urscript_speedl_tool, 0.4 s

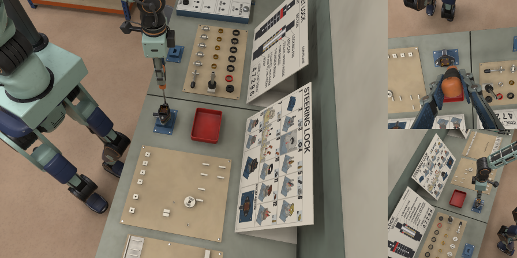R -102 722 599, 0 100 0, 0 0 100, 31. Base. Camera 1768, 0 87 49, 100 0 0

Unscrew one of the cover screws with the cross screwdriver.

speedl(in_tool([-0.002, 0.004, 0.000, 0.00, 0.00, -2.17]), a=5)
rq_move(215)
set_base([0.000, 0.000, 0.000])
